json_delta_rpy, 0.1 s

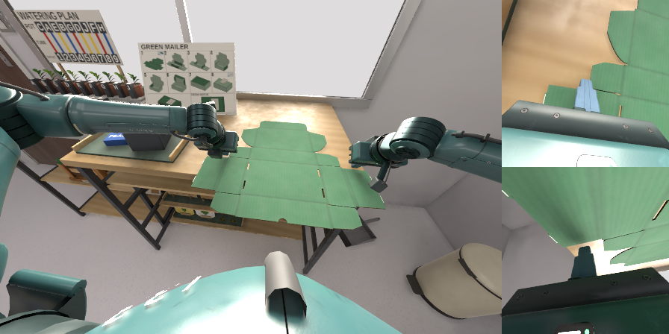R 533 -253 24, 58 -1 -82, 3 100 1, 0. L 535 157 25, 58 0 -82, 0 -100 1, 0. Base. Head 8 43. Camera 112 12 365, 72 10 -68, 14 -99 0

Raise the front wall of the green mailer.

{"right": {"position": {"x": -8.3, "y": -0.7, "z": 6.5}, "rotation": {"roll": 4.4, "pitch": 3.1, "yaw": -2.3}}, "left": {"position": {"x": -1.1, "y": -15.6, "z": 8.4}, "rotation": {"roll": -2.0, "pitch": 3.4, "yaw": 4.7}, "grip": 0.13}}
